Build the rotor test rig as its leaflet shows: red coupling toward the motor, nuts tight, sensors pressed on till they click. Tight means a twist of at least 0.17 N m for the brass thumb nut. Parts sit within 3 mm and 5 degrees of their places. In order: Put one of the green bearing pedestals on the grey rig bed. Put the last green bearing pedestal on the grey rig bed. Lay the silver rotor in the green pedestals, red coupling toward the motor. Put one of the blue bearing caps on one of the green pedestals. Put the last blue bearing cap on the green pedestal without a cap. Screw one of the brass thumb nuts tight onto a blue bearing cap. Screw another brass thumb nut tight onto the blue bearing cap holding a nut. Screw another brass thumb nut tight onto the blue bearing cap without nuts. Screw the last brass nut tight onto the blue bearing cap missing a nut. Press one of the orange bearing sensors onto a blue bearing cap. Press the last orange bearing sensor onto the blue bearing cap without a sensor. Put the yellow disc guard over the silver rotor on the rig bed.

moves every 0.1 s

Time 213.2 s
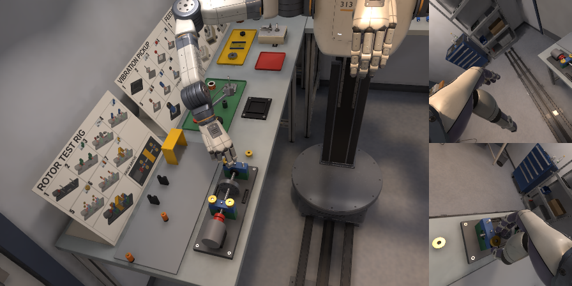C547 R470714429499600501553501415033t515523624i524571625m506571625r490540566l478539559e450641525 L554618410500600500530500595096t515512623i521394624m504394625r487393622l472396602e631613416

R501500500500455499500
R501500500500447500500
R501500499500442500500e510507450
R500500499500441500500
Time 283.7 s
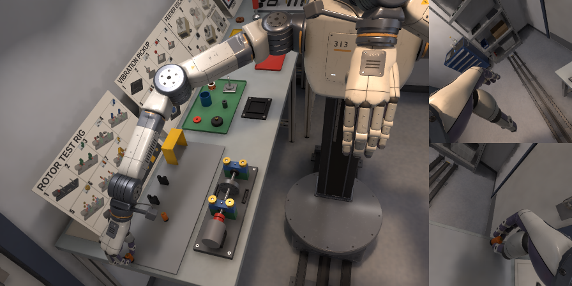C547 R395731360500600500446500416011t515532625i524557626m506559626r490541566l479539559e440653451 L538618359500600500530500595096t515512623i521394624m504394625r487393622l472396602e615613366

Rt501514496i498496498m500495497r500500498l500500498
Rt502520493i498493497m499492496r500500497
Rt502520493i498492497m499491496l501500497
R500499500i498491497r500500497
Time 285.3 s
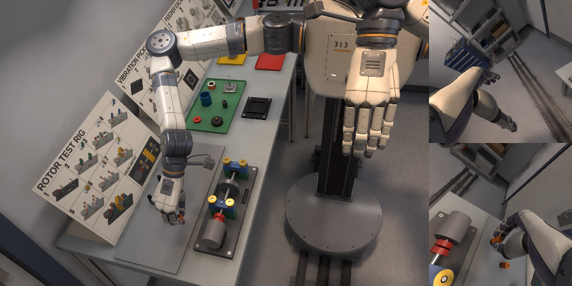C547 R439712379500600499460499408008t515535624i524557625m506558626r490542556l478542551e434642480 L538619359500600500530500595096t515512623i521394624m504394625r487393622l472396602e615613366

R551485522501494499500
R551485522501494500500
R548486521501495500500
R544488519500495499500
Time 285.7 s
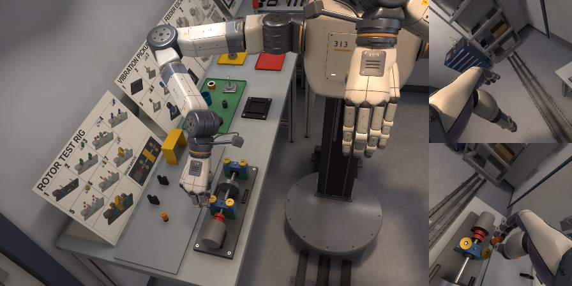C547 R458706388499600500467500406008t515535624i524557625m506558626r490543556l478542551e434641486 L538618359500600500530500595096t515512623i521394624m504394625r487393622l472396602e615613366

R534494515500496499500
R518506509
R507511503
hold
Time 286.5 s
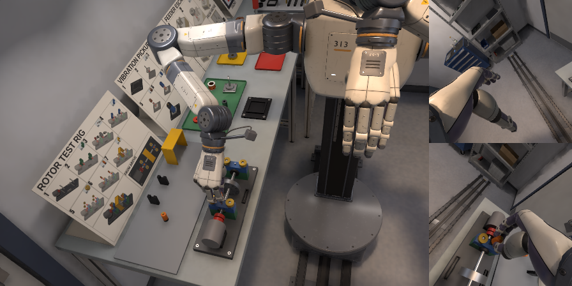C547 R466708391500600500470500405008t515535624i524557625m506558626r490543556l478542551e435642487 L538618359500600500530500595096t515512623i521394624m504394625r487393622l472396602e615613366

R500502500
R499505500
R499507500
R499506500
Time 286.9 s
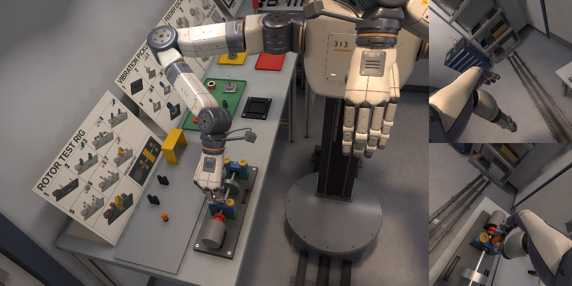C547 R465710391500600500470500405008t515535624i524557625m506558626r490543556l478542551e434642487 L538618359500600500530500595096t515512623i521394624m504394625r487393622l472396602e615613366

R500506500
R500506500
R500506500
R500506500
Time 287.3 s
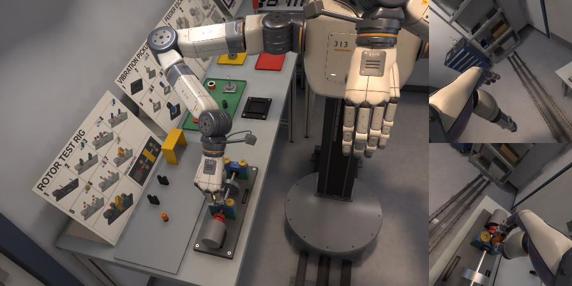C547 R465712391500600500469500405008t515535624i524557625m506558626r490543556l478542551e434643486 L538618359500600500530500595096t515512623i521394624m504394625r487393622l472396602e615613366

R501506500
R500506500
R500507500
hold
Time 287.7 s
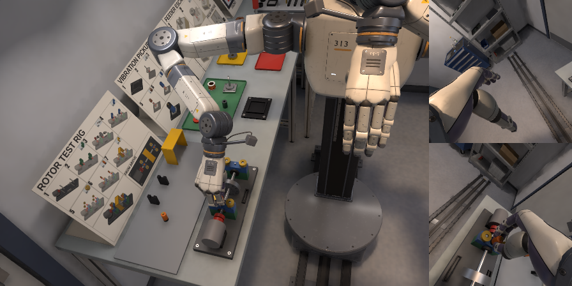C547 R465713391500600499470499405008t515535624i524557625m506558625r490543556l478542551e434643486 L538618360500600500530500595096t515512623i521394624m504394625r487393622l472396602e615613366

R500500499
hold
hold
R500501500
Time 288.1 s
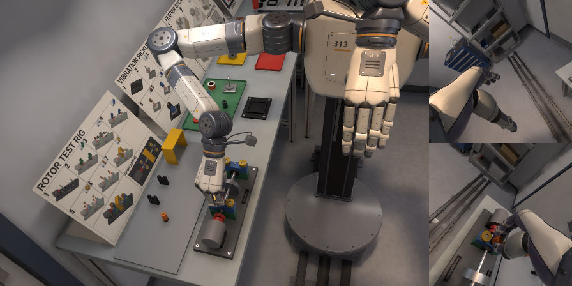C547 R465713391500600500470500405008t515534624i524557625m506558625r490543556l478542551e434643486 L538618359500600500530500595096t515512623i521394624m504394625r487393622l472396602e615613366

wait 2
Rt501511497i499496499m500495498
Rt500501500i500499500m500499500
Rt500498500i500502500m500502500
Rt500496500i500504500m500504500
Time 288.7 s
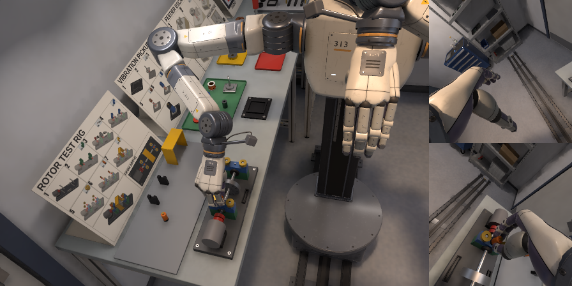C547 R465713391500600500470500405012t515532625i524558625m506559625r490543556l478542551e434643486 L538618359500600500530500595096t515512623i521394624m504394625r487393622l472396602e615613366

Rt500492500i500510500m500510500r500499502l500499501
Rt500492500i500510500m500511500r500499504l500499503
Rt500495500m500507500l501498506
Ri499502500m500502500r500499506
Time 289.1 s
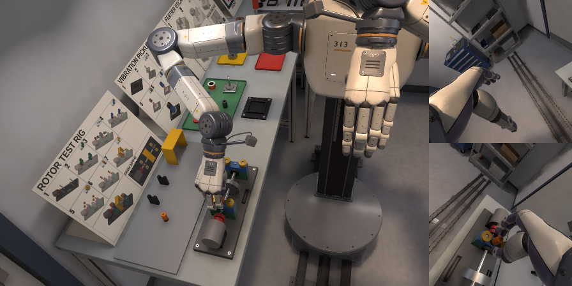C547 R465714391500600500470500405030t515524625i524569625m506570625r490542560l479540555e434643486 L538618359500600500530500595096t515512623i521394624m504394625r487393622l472396602e615613366

hold
Rt500501500r500499505l500500502
R500495500r500500502l500500502
R500485500r500500502
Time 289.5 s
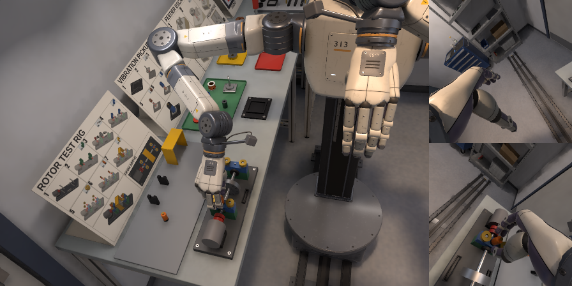C547 R465712391500600500469500405029t515525625i524568625m506569625r490541565l479539558e434643486 L538618359500600500530500595096t515512623i521394624m504394625r487393622l472396602e615613366

R500477500l500500502
R500475500
R500482500
R500490500
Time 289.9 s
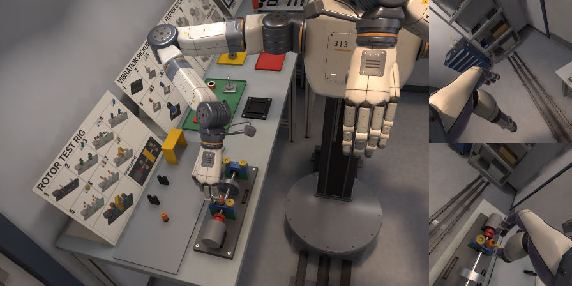C547 R465704391500600500469500405028t515525625i524568625m506569625r490541566l478539560e435642488 L538618359500600500530500595096t515512623i521394624m504394625r487393622l472396602e615613366

hold
hold
hold
B497500500
B486500500
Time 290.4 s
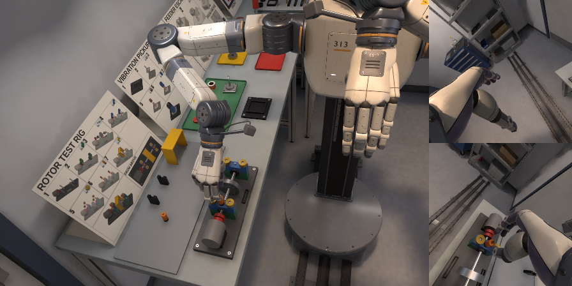C547 R465704391500600500470500405028t515525625i524568625m506569625r490541566l478539560e435642488 L538619359500600500530500595096t515512623i521394624m504394625r487393622l472396602e615613366

B470500500
B455500500
B445500500
B442500500
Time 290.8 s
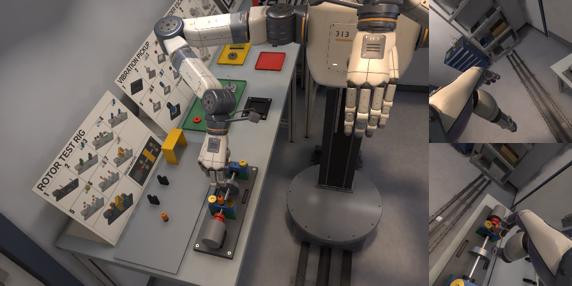C547 R470704406500600500470500405028t515525625i524568625m506569625r490541566l478539560e440642504 L543619374500600500530500595096t515512623i521394624m504394625r487393622l472396602e620613382

B445500500
B454500500
R499502497501500500500 B468500500
B484500500
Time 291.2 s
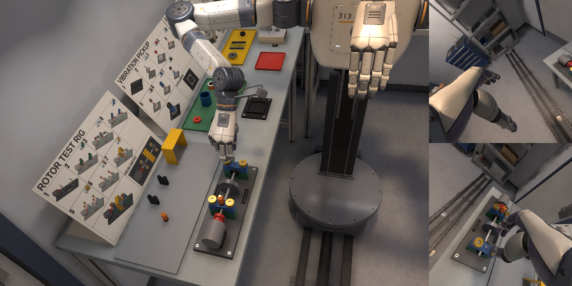C547 R477703426500600499469499405028t515525625i524568625m506569625r490541566l478539560e446642522 L549618395500600500530500595096t515512623i521394624m504394625r487393622l472396602e626613400

hold
hold
hold
hold
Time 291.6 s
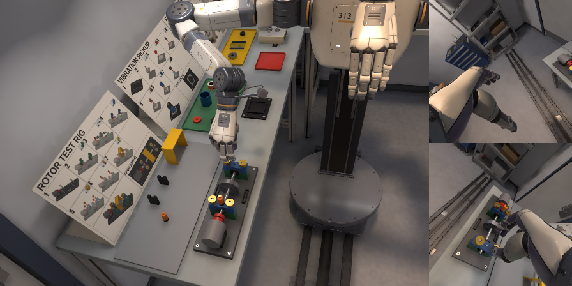C547 R476704426500600500470500405028t515525625i524568625m506569625r490541566l478539560e446642523 L549619393500600500530500595096t515512623i521394624m504394625r487393622l472396602e626613401

hold
hold
hold
hold
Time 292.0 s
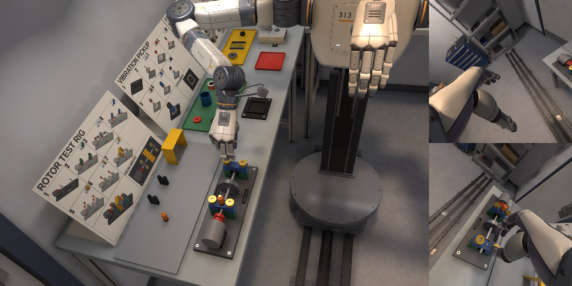C547 R477703427500600500469500405028t515525625i524568625m506569625r490541566l478539560e446642523 L549618395500600500530500595096t515512623i521394624m504394625r487393622l472396602e626613401

hold
R500500500
R498498500t500498500i500502500m500502500
R493493496
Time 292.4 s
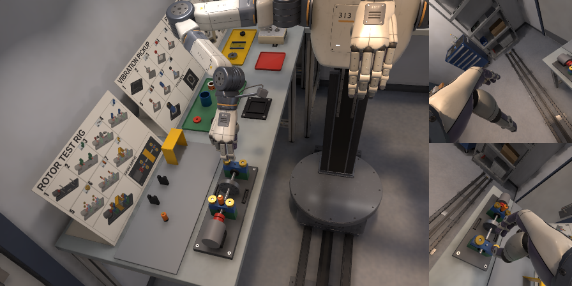C547 R476704426500600500470500405029t515525625i524569625m506569625r490541566l478539560e446642523 L549618394500600500530500595096t515512623i521394624m504394625r487393622l472396602e626613401

R483493490m500501500
R469503483
R459514478
R453520474
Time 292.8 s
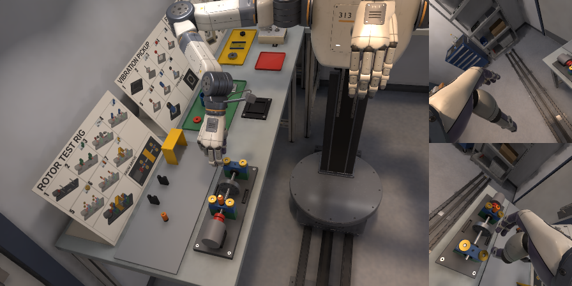C547 R466704420500600501470501405032t515523625i524570625m506571625r490541566l478539560e446642521 L549618394500600500530500595096t515512623i521394624m504394625r487393622l472396602e626613401

R451519473
R452519474
R451519474
R452520474e501503472
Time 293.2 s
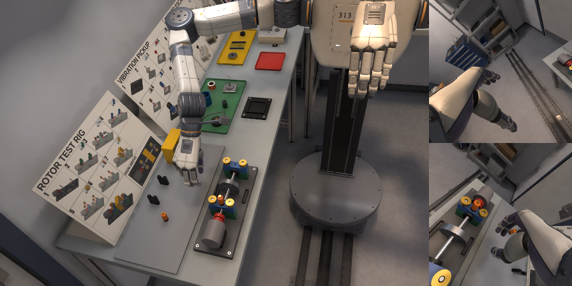C547 R446712410501600501470501405032t515523625i524570625m506571625r490541566l478539560e445643513 L549618394500600500530500595096t515512623i521394624m504394625r487393622l472396602e626613401

R452519473e502502468
R451519473e504506465
R452518474499501501500
R458517477
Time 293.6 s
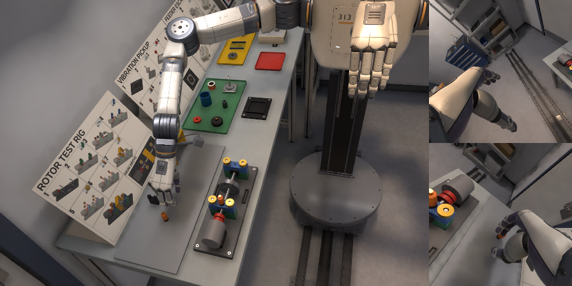C547 R427720399501600501469501405032t515523625i524570625m506571625r490541566l478539560e447646500 L549618394500600500530500595096t515512623i521394624m504394625r487393622l472396602e626613402

R465514481
R475510486
R485506491
R494503496
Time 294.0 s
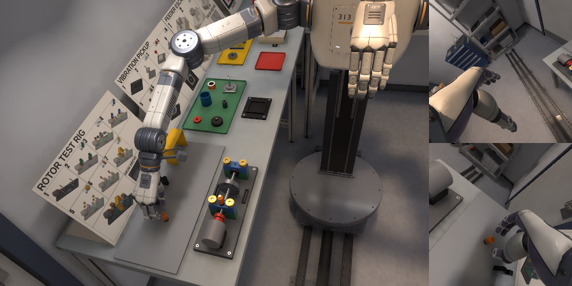C547 R416724393500600500469500405032t515523625i524570625m506571625r490541566l478539560e450651490 L549618394500600500530500595096t515512623i521394624m504394625r487393622l472396602e626613402

hold
hold
hold
R505507498
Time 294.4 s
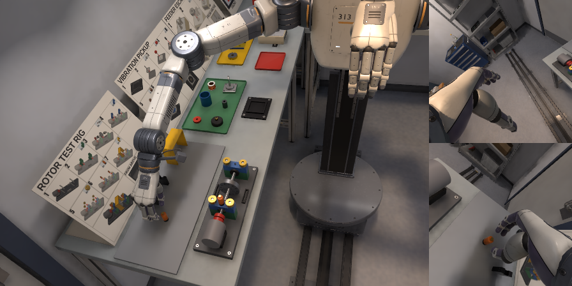C547 R416724393500600500469500405032t515523625i524570625m506571625r490541566l478539560e450651489 L549618394500600500530500595096t515512623i521394624m504394625r487393622l472396602e626614402

R508514496
R508517497
R503514499
R500509500
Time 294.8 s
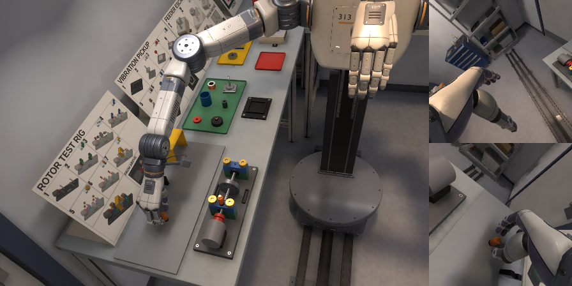C547 R418730392500600500469500405032t515523625i524570625m506571625r490541566l478539560e451653488 L549619394500600500530500595096t515512623i521394624m504394625r487393622l472396602e626614402

R500503500
hold
hold
hold
Rt500507500i500496500m500495500
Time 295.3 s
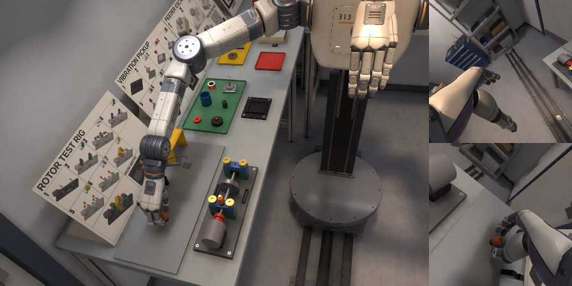C547 R418731392500600500469500405032t515524625i524570625m506570625r490541566l478539560e451654488 L549618394500600500530500595096t515512623i521394624m504394625r487393622l472396602e626614402

hold
Rt500507500i500496500m500495500
Rt500506500i500496500m500495500
Rt500506500i500496500m500495500
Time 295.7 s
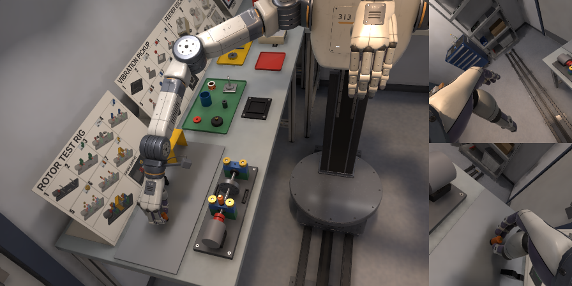C547 R418731392500600500469500405016t515532625i524564625m506563626r490541566l478539560e451654488 L549618394500600500530500595096t515512623i521394624m504394625r487393622l472396602e626614402

Rt500506499i500496500m500494499
Rt500506499i500495500m500494500
Rt500501500i500495500m500499500
Rt500504499i500499500m500498499
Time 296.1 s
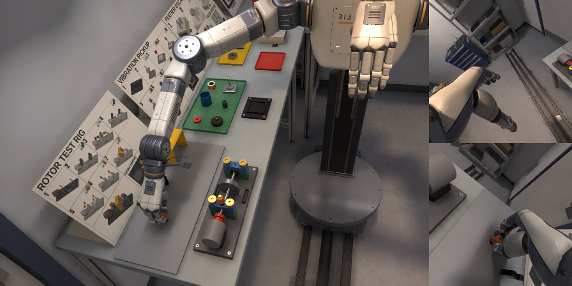C547 R418730392500600500469500405011t515534625i524561626m506560626r490541566l478539560e451654488 L549618394500600500530500595096t515512623i521394624m504394625r487393622l472396602e626614402

R500500500t501512496i499497498m500496497r500500498l501500498
R502494501t502516495i499496498m500494497r500500497
R505484503t501514495i499495498l501500497
R515478509i499493498m499493497r500500497
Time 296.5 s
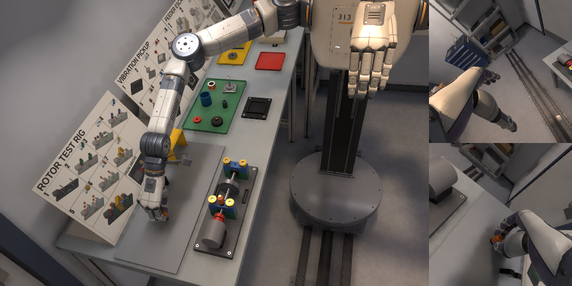C547 R419727393500600500469500405009t515537624i524562625m507560625r490540563l479539557e450652489 L549619394500600500530500595096t515512623i521394624m504394625r487393622l472396602e626614402

R530478519r500500497l501500497
R543481526r500500497
R548482529t501514495i499492498m500492497r500500497l500500498
R548483529t501516494i498491497r500500497l500500498
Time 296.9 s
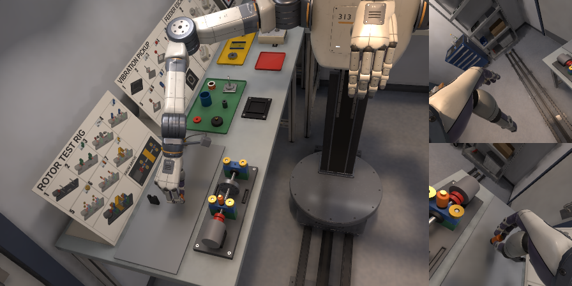C547 R436719403499600499469499405008t515537624i524561625m506559625r490540560l479539554e446646503 L549618394500600500530500595096t515512623i521394624m504394625r487393622l472396602e626614402

R549483529t502518494i498490497m500491497l500500498e496491532
R548483529501499499500m500491496r500501498l500501498e498492529
R549482529
R549483529t501518493r499501499
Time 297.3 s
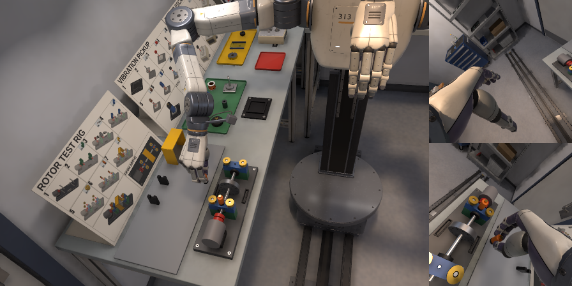C547 R455712414500600500469500405008t516537624i524561625m507559625r490541557l479540552e445643515 L549618394500600500530500595096t515512623i521394624m504394625r487393622l472396602e626613402

R548483529
R547483528r500501499l500501499
R543485526
R534492520
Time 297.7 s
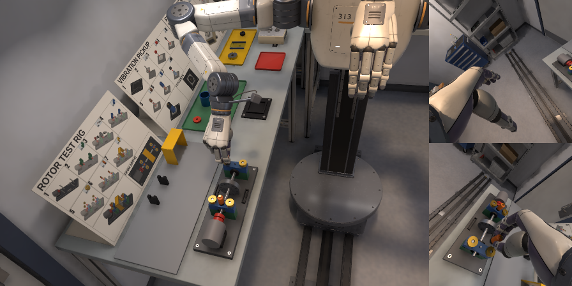C547 R473706425500600500469499405008t516537624i524561625m507559625r490542556l478541551e446643523 L549618394500600500530500595096t515512623i521394624m504394625r487393622l472396602e626613402

R519504511r499501499
R508511505
hold
hold
